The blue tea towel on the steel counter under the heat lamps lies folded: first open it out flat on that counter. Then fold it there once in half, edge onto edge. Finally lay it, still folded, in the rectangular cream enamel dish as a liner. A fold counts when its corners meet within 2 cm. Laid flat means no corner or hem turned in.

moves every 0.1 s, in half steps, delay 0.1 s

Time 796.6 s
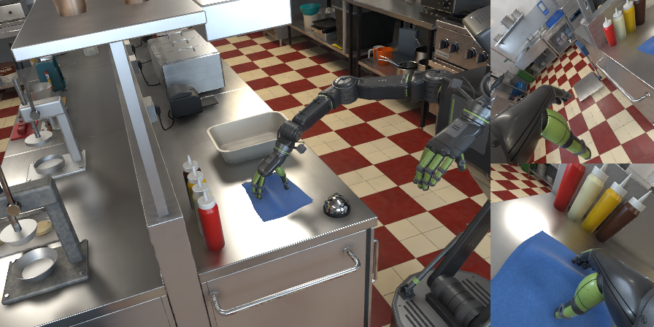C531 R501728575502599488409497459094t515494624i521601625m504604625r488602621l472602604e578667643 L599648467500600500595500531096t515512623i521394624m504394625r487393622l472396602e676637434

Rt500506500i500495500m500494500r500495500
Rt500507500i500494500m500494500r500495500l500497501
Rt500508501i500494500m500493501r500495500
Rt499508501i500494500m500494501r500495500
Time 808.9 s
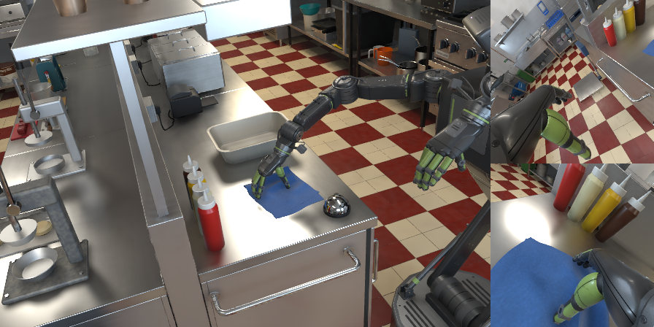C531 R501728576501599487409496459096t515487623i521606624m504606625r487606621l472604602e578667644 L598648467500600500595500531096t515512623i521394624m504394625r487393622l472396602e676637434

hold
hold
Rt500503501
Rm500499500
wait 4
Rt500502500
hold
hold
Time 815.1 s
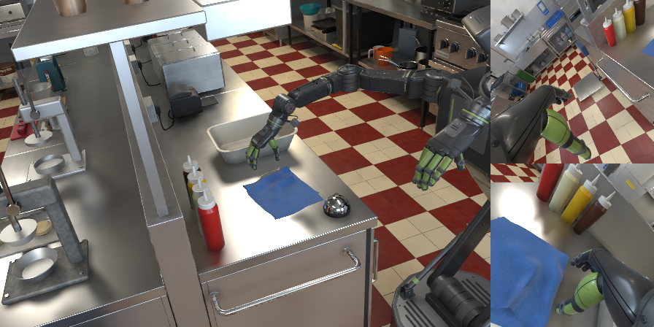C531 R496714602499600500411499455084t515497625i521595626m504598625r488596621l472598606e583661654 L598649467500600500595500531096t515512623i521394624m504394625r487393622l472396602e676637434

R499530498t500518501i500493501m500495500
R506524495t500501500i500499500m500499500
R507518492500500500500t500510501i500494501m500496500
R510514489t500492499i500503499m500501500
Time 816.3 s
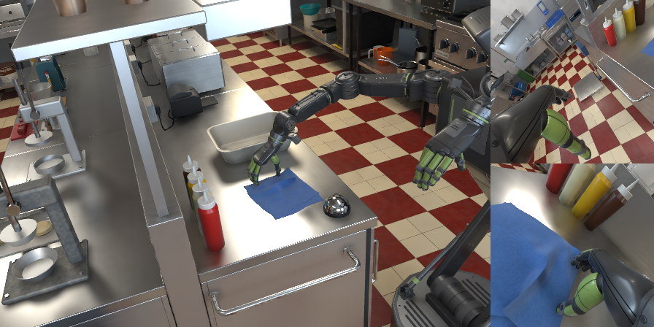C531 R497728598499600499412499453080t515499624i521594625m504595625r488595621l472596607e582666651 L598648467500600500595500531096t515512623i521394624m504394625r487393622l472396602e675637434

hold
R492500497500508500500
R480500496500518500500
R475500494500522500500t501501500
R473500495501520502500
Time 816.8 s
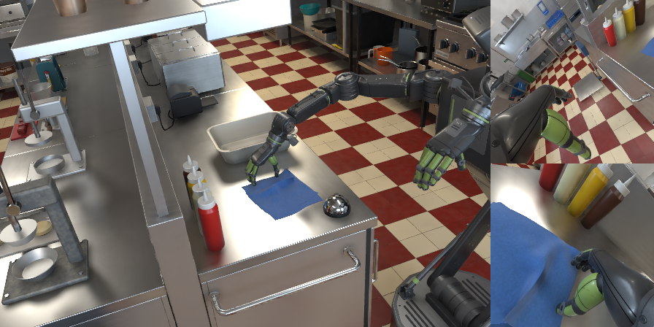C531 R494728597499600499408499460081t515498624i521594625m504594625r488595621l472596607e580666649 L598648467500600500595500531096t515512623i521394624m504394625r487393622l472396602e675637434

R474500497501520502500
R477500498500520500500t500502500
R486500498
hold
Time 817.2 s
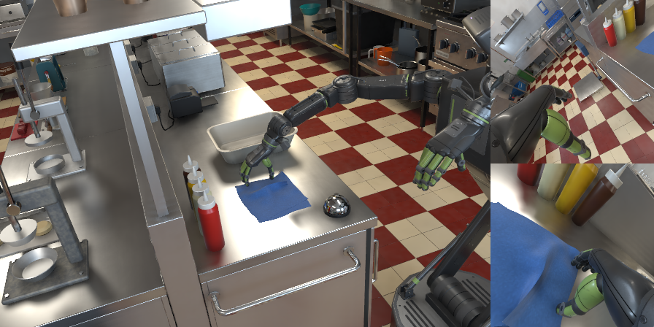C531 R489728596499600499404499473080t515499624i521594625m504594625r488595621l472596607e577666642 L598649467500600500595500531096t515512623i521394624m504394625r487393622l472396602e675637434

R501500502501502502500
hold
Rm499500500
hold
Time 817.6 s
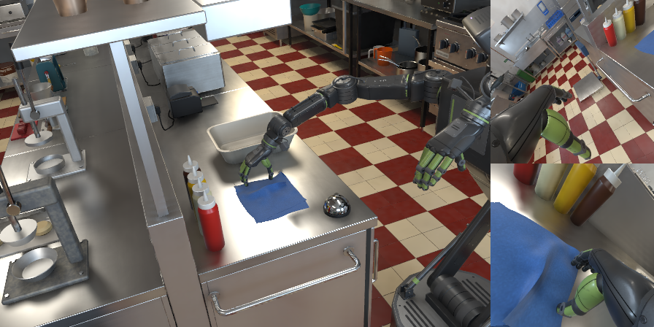C531 R488728596499600500403499474080t515499624i521594625m504594625r488595621l472596607e577666642 L598648467500600500595500531096t515512623i521394624m504394625r487393622l472396602e675637434

R506500493t501502501
R511500475m500500501
R516500457
R517500450m501500500e493494481
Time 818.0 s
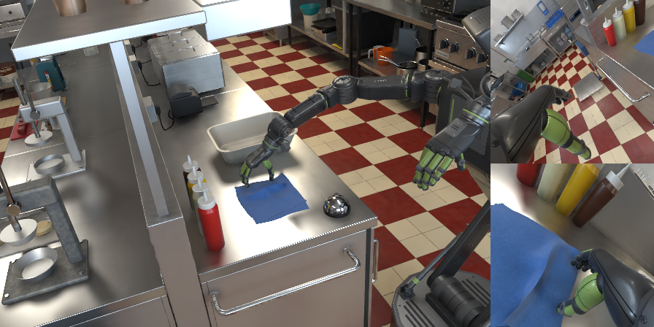C531 R489728592499600500403499474080t514500625i521594625m503594626r488595621l472596607e577665641 L598648467500600500595500531096t515512623i521394624m504394625r487393622l472396602e675637434

R517500450t502501500e493494479
R517500452e493494479
R518500454t502500500
R517500452
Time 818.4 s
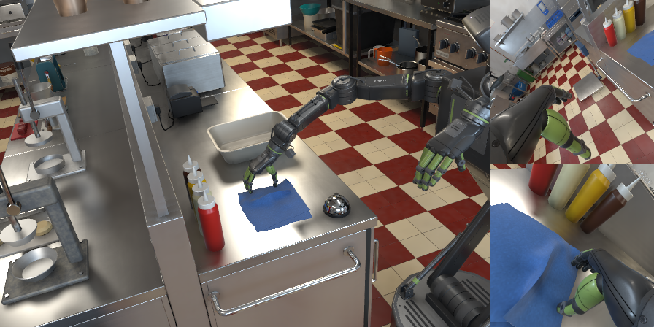C531 R493728582499600500403499474079t515500625i521594625m504594625r488595621l472596607e576664637 L598648467500600500595500531096t515512623i521394624m504394625r487393622l472396602e676637434

R517500452
R517500452t502500500
R517500452
R517500452
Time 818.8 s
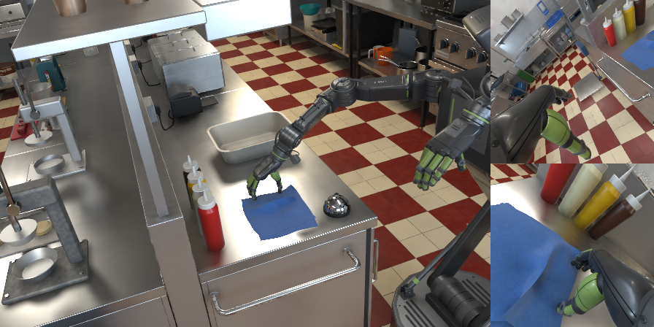C531 R496728572499600500403499474080t515499624i521594625m504594625r488595621l472596607e574664633 L598649467500600500595500531096t515512623i521394624m504394625r487393622l472396602e676637434

R516500453
R517500452
R517500452e493498466
R516500453e496496467
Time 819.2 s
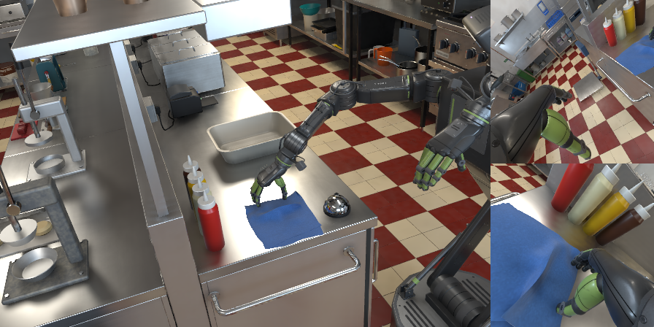C531 R500728561499600500403499474080t515499624i521594625m504594625r488595621l472596607e573664627 L598649467500600500595500531096t515512623i521394624m504394625r487393622l472396602e676637434

R516500453e495500465
R516500453e497500466
R517500455
R517500455
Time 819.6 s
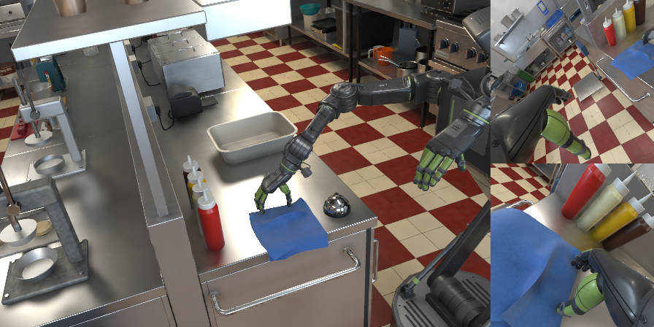C531 R503728551499600500403499474080t516499624i521594625m504594625r488595621l472596607e572663620 L598648467500600500595500531096t515512623i521394624m504394625r487393622l472396602e675637434

R518500454t500501500
R517500452
R517500455
R517500455
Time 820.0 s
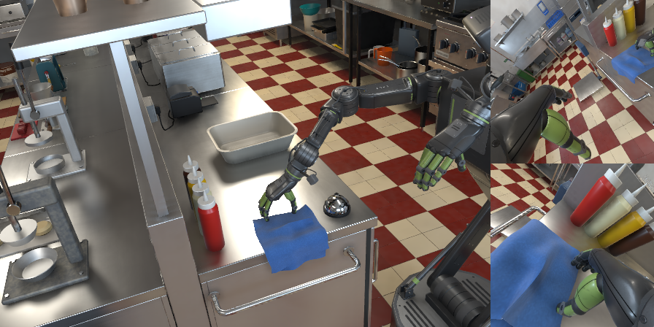C531 R506728541499600500403499474080t515499624i521594625m504594625r488595621l472596607e572664613 L598649467500600500595500531096t515512623i521394624m504394625r487393622l472396602e676637434

R518500454t501500500m499500500
R517500455
R517500455e505498454
R517500455
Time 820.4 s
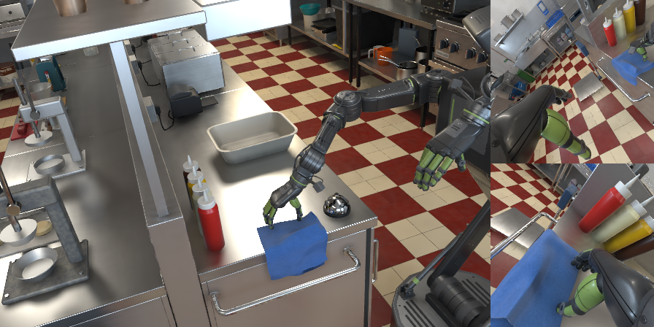C531 R510728530499600500403499474080t515499624i521594625m503594625r488595621l472596607e572665604 L598649467500600500595500531096t515512623i521394624m504394625r487393622l472396602e676637434

R517500452
R517500455t500500501m501500500
R514500465
R508500483
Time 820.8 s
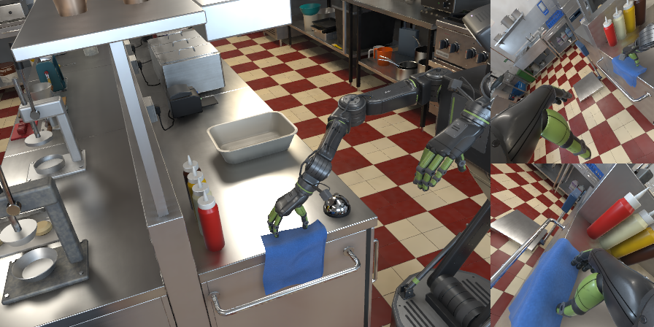C531 R513728520499600500403499474081t515498625i521594625m504595625r488595621l472596607e574665595 L598649467500600500595500531096t515512623i521394624m504394625r487393622l472396602e676636434

Rt501502500
Ri500497500m500499500r500493500l501494502
Rt501506501i500494501m500498500
Rt501511501i500492501m500496500r500494500
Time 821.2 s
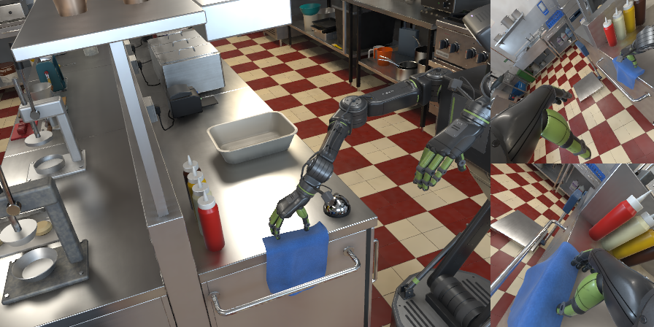C531 R514728519499600500403499474080t514498624i521593625m504594625r488592621l472592608e575665593 L598649467500600500595500531096t515512623i521394624m504394625r487393622l472396602e676636434

Rt501510501r500497500l500498501
Rt501505500i500498500
Ri500499500m500499500r500497500l500497500
Rt500500499m500499500r500497500l500497500
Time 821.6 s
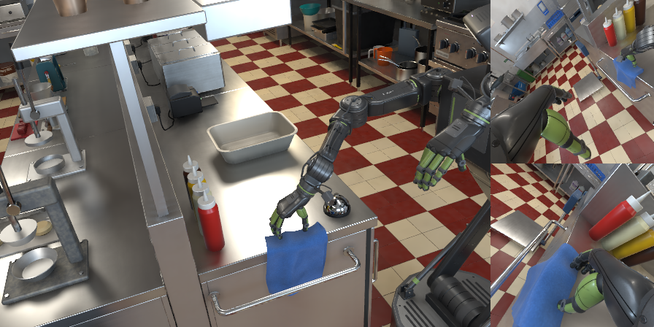C531 R514728518499600500403499474070t515504625i521587626m504591625r488587621l473589609e575665593 L599649467500600500595500531096t515512623i521394624m504394625r487393622l472396602e676636434

Rt500501500l500498500
Rt500501500m500498500r500498500l500499500
Rr500498500l500498500
hold
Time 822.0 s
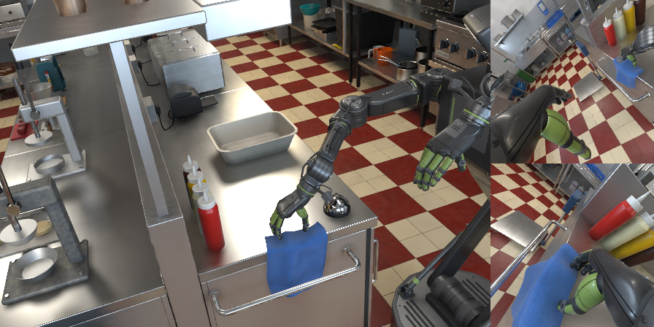C531 R514728518499600500403499474070t515503625i521587626m504589625r488584621l473586609e575665593 L598649467500600500595500531096t515512623i521394624m504394625r487393622l472396602e676636434

Rt501500500
hold
hold
R497500521
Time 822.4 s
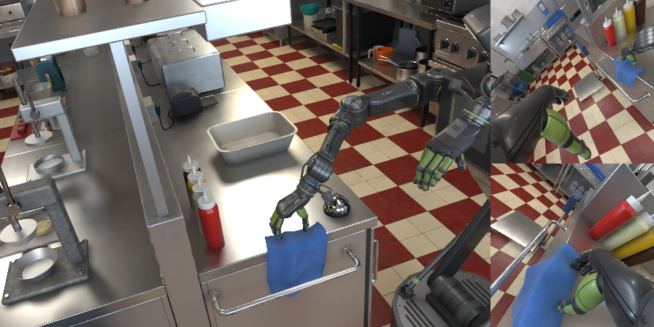C531 R514728518499600500403499474069t515503625i521587626m504589625r488583621l473585609e575665593 L598649467500600500595500531096t515512623i521394624m504394625r487393622l472396602e676636434

R490500544
R484500560t499500500r500499500
R483500563
R484500560
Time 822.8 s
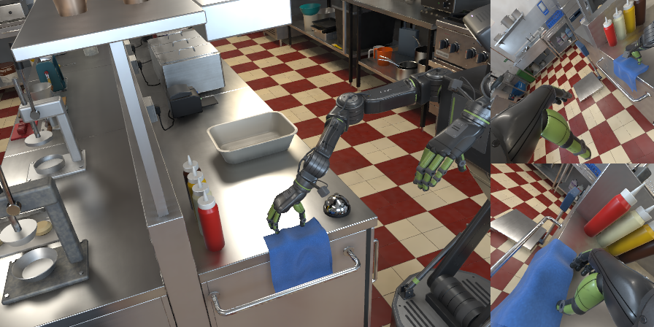C531 R511728527499600500403499474070t517503625i521587626m504588625r488583621l473585609e573665599 L598649467500600500595500531096t515512623i521394624m504394625r487393622l472396602e676636434

R485500562t498500500i500504500m500503500r500505500l500501500
R484500560t498496500i500508500m500506500r500512500l500509498e497494546
R484500560
R483500563t498496500r500507500
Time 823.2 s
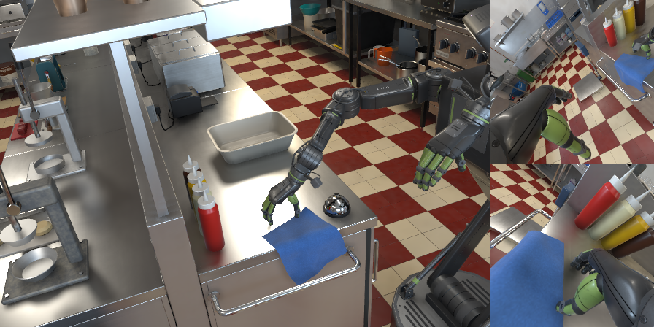C531 R508728538499600500403499474077t516500625i521592626m504593625r488591622l473590608e572664609 L598649467500600500595500531096t515512623i521394624m504394625r487393622l472396602e676636434

R485500562t498498500
R485500562t498500500
R486500560
R484500560t498502500
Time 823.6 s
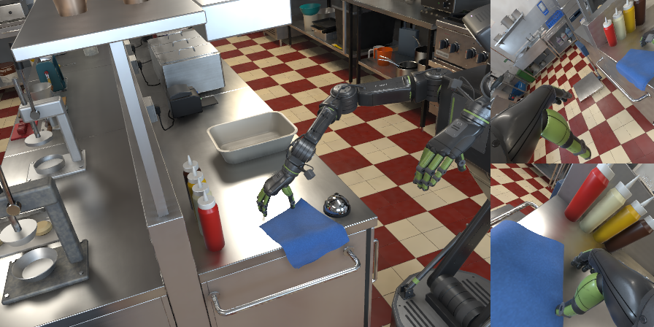C531 R504728550499600500403499474083t515497624i521594626m504594625r488595622l473593607e572664619 L598649467500600500595500531096t515512623i521394624m504394625r487393622l472396602e676636434

R484500560t498502500e503498534
R486500560t498503500e505494535
R484500560
R484500560
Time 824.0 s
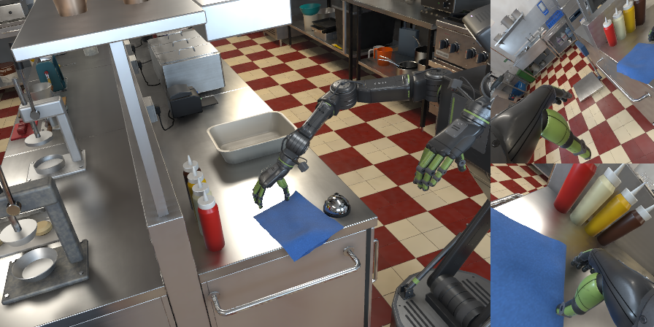C531 R501728562499600500403499474081t514498624i521594626m504594625r488595622l473593607e573664627 L598648467500600500595500531096t515512623i521394624m504394625r487393622l472396602e676636434

R487500561t499502500
R488500561
R490500560
R490500560
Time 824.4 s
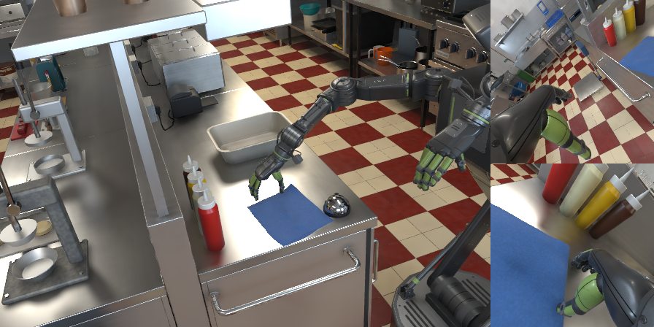C531 R497728574499600500403499474080t514500624i521594626m504594625r488595622l473593607e575664634 L598649467500600500595500531096t515512623i521394624m504394625r487393622l472396602e676636433

R491500561t499501500
R493500561e513496533
R496500562e513494533
R496500562
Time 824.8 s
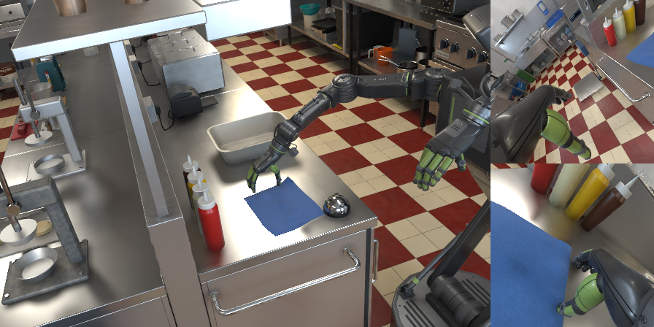C531 R495728586499600500403499474079t515500624i521594626m504594625r488595622l473593607e577664641 L598649467500600500595500531096t515512623i521394624m504394625r487393622l472396602e676636433

R496500562t499500500
R496500562t500499500
R496500562
R497500559
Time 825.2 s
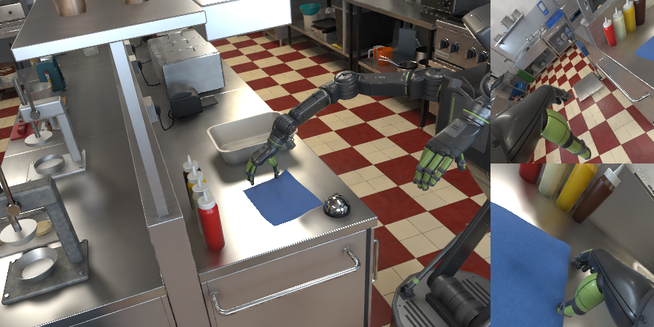C531 R494728599499600500403499474080t515499624i521594626m504594625r488595622l473593607e580664647 L598648467500600500595500531096t515512623i521394624m504394625r487393622l472396602e676636433

R497500559
R499500545t499501500
hold
R501500506
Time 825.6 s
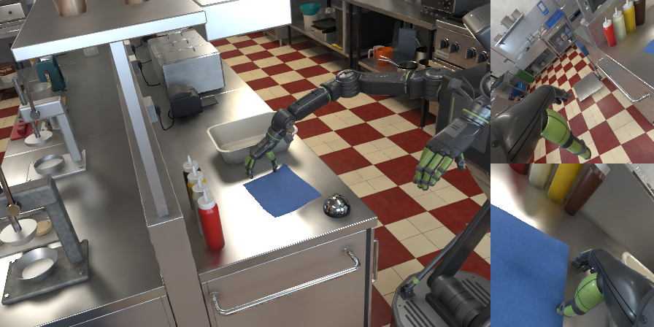C531 R493728608499600500403499474080t515499624i521594626m504594625r488595622l473593607e582664652 L598648467500600500595500531096t515512623i521394624m504394625r487393622l472396602e676636433

hold
hold
R503474501
R504448498
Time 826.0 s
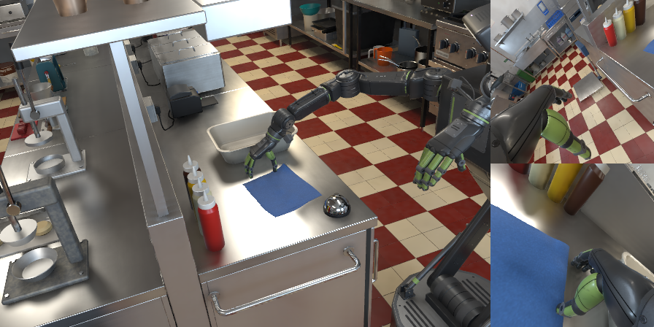C531 R493728609499600500403499474080t515499624i521594626m504594625r488595622l473593607e582664652 L598649467500600500595500531096t515512623i521394624m504394625r487393622l472396602e676636434

R512432488498504501500e502466508
R523434474500510500500
R534436460500516500500t501500500
R541438450499520498500
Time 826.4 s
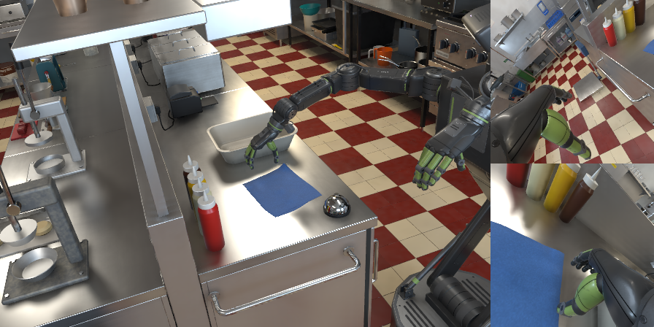C531 R496715605499600500402499479080t514500624i521594626m504594625r488595622l473593607e583658654 L598648468500600500595500531096t515512623i521394624m504394625r487393622l472396602e676636434

R544438447499522498500
R545438444499522498500
R545438444500522500500
R542442448502520499500
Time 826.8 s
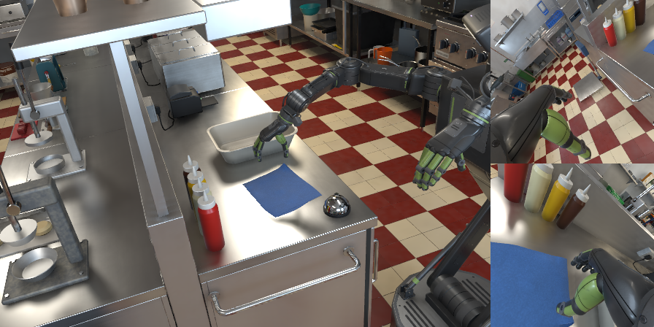C531 R505702594499600499400499496080t515500624i521594626m504594625r488595622l473593607e583653653 L598648467500600500595500531096t515512623i521394624m504394625r487393622l472396602e676636434

R527464468501512497500
R512486488499504498500
R503498501
R502500504500500500500
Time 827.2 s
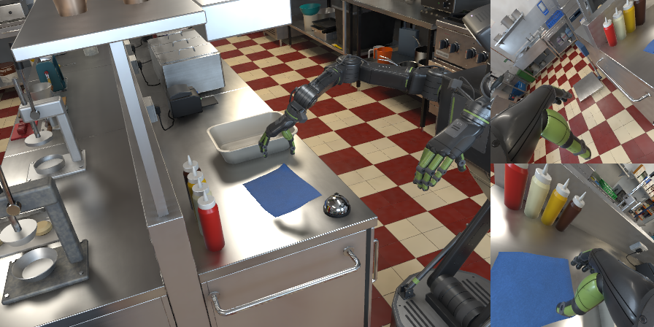C531 R510696588500600500400500503080t515500624i521594626m504594625r488595622l473593607e581649650 L598649467500600500595500531096t515512623i521394624m504394625r487393622l472396602e676636434

hold
hold
R504506489500514500500e492494482
R505516482500528500500e485494467
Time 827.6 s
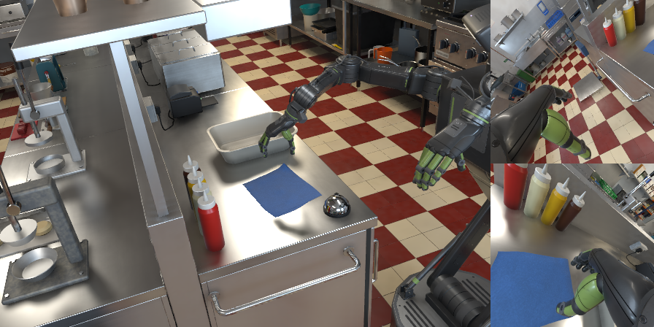C531 R510696588500600500400500505080t515500624i521594626m504594625r488595622l473593607e581649650 L598648467500600500595500531096t515512623i521394624m504394625r487393622l472396602e676636434

R507522477501534502500
R507524477501536502500
R508522479500534500500
R508520479500534500500
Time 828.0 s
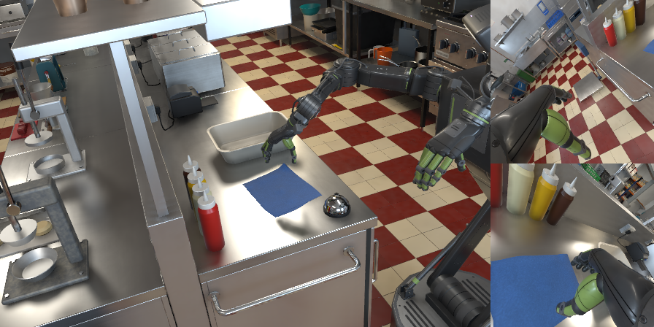C531 R511701583499600500405499530080t515500624i521594626m504594625r488595622l473593607e578649642 L598649467500600500595500531096t515512623i521394624m504394625r487393622l472396602e676636434

R508520479501534502500
R508522479501534502500
R508522479500534500500
R508522479500534500500
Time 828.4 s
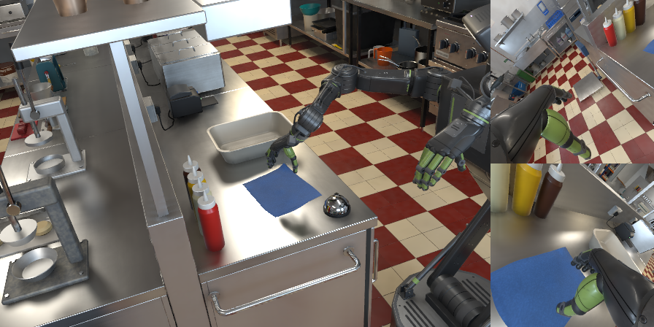C531 R512706578499600500415499553080t515500624i521594626m504594625r488595622l473593607e574651633 L598649467500600500595500531096t515512623i521394624m504394625r487393622l472396602e676636434

R506520480500534500500e489508443
R506520480501534502500
R508522479501534502500
R509524481500534500500
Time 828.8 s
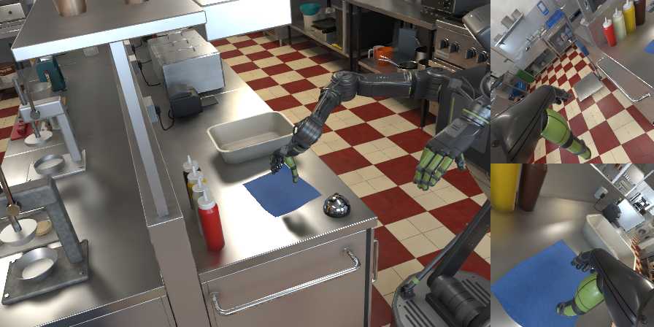C531 R513711573498600501432498573080t515500624i521594626m504594625r488595622l473593607e572653621 L598649467500600500595500531096t515512623i521394624m504394625r487393622l472396602e676636434

R507524481500534500500
R506528484500530500500
R504534489500518500500
R503540497
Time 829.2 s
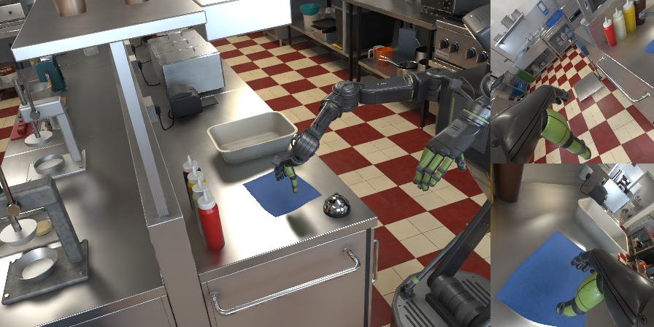C531 R514718569499600501451498587080t515500624i521594626m504594625r488595622l473593607e572658610 L598649467500600500595500531096t515512623i521394624m504394625r487393622l472396602e676636434

R501540502501500502500
R502536504
R502528504
R501520502
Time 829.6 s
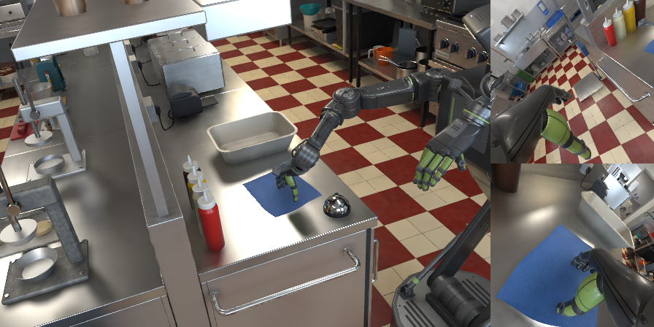C531 R514726569498600502451498587080t515500624i521594626m504594625r488595622l473593607e572663607 L598649467500600500595500531096t515512623i521394624m504394625r487393622l472396602e676636434

R501512502e500502491
hold
hold
hold
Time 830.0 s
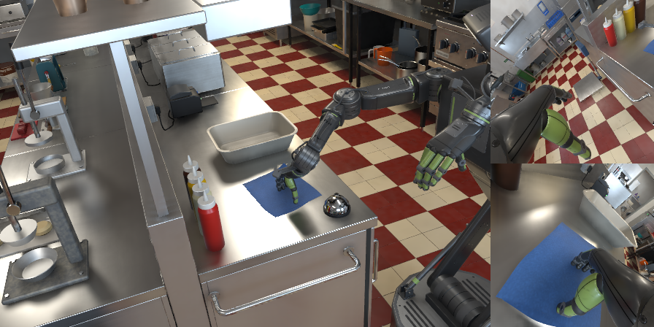C531 R514728569498600501451498587080t515500624i521594626m504594625r488595622l473593607e572664607 L599648467500600500595500531096t515512623i521394624m504394625r487393622l472396602e676636433

Rt500506500i500497499m500495500r500495500l500489502
hold
Rt500507500i500497499m500495500r500495500l500491501
Rt501507500i500494500m500495500r500495500l500494500
R503504505t501507500i500493500m500495500r500495500l500495500
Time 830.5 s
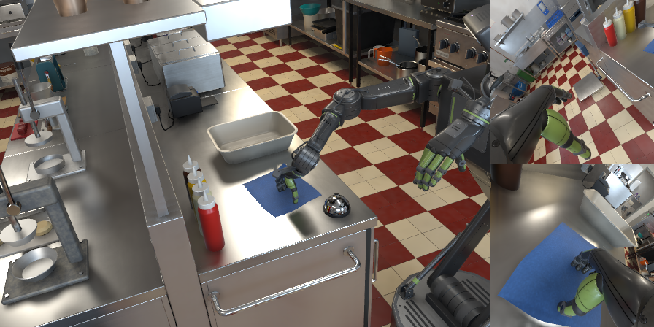C531 R514728568498600501451498587073t514502624i521591625m504590625r488590621l473583609e572664607 L598649467500600500595500531096t515512623i521394624m504394625r487393622l472396602e676636433

Rt501507500i500493500m500495500r500495500l500495500
Rt500507501i500494500m500495500r500495500l500495500
Rt500507501i500494501m500495500r500495500l500495500
Rt500507500i500494500m500495500r500495500l500495500
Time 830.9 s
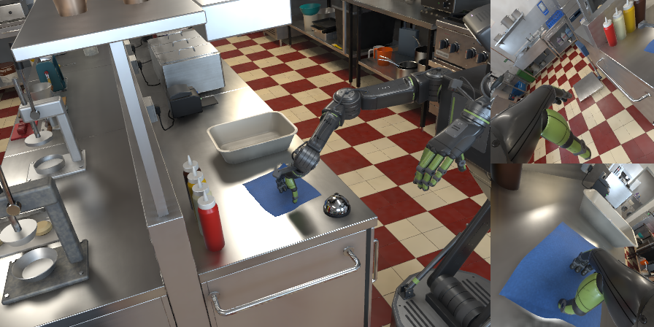C531 R514728568498600501451498587062t515507624i521583625m504583625r488584621l473576609e572664607 L598649467500600500595500531096t515512623i521394624m504394625r487393622l472396602e676636433

Rt500506500i500495500m500495500r500495500l500495500
Rt500506500i500495500m500495500r500495500l500495500
Rt500506500i500495500m500495500r500495500l500495500
Ri500495500m500495500r500495500l500495500
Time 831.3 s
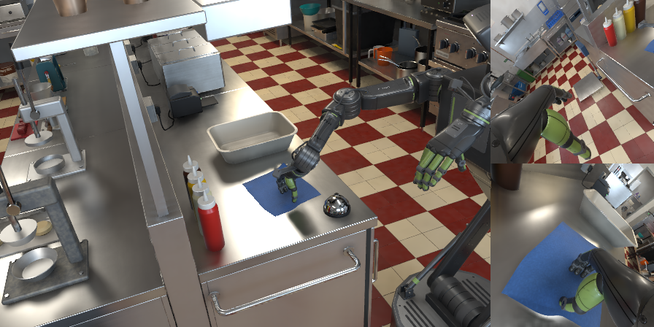C531 R514728568498600501451498587051t515510624i521576625m504577625r488577622l472570609e572664607 L598649467500600500595500531096t515512623i521394624m504394625r487393622l472396602e676636434

Rt501506500i500495500m500495500r500495500l500495500
Rt501506500i500495500m500495500r500495500l500495500
Rt501506500i500495500m500495500r500495500l500495500
Rt500506500i500495500m500495500r500495500l500495500
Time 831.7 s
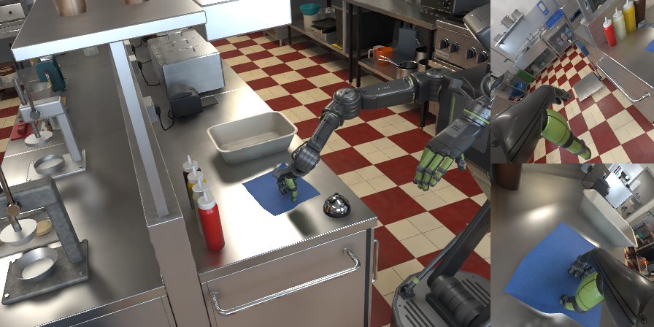C531 R514728568498600501451498587041t515514624i521570625m504571625r488571622l472563609e572664607 L598649467500600500595500531096t515512623i521394624m504394625r487393622l472396602e676636434

Rt500506500i500495500m500495500r500495500l500495500
Rt500506500i500495500m500495500r500495500l500495500
Rt500506500i500495500m500495500r500495500l500495500
Rt500506500i500495500m500495500r500495500l500495500
